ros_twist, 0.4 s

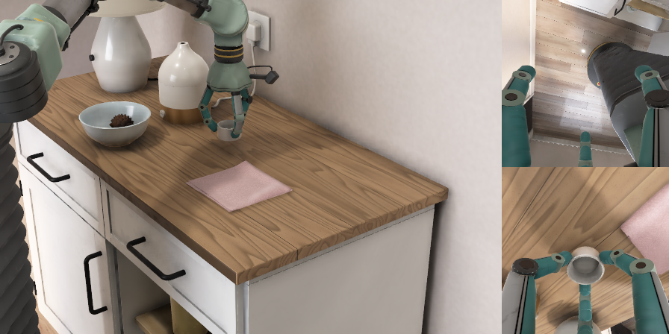R 532 -463 58, 0 0 -100, -87 50 0, 45, tips 0 -30 146, 26 15 146, -27 15 146. L 331 148 298, 0 0 -100, 0 -100 0, 142, tips 0 82 147, 71 -41 147, -71 -41 147. Camera -1073 -762 757, 89 14 -44, 15 -99 0

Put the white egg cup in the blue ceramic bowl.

right_twist: {linear: {x: 0.001, y: 0.010, z: 0.022}, angular: {x: 0.00, y: 0.00, z: 0.00}}
right_gripper: {position: 0.031}
right_thumb: {thumb_x: 0.000, thumb_y: 0.000, thumb_z: 0.000}
right_index: {index_x: 0.000, index_y: 0.000, index_z: 0.000}
right_middle: {middle_x: 0.000, middle_y: 0.000, middle_z: 0.000}
left_twist: {linear: {x: 0.000, y: 0.000, z: 0.000}, angular: {x: 0.00, y: 0.00, z: 0.00}}
left_gripper: {position: 0.142}
left_thumb: {thumb_x: 0.000, thumb_y: 0.000, thumb_z: 0.000}
left_index: {index_x: 0.000, index_y: 0.000, index_z: 0.000}
left_middle: {middle_x: 0.000, middle_y: 0.000, middle_z: 0.000}
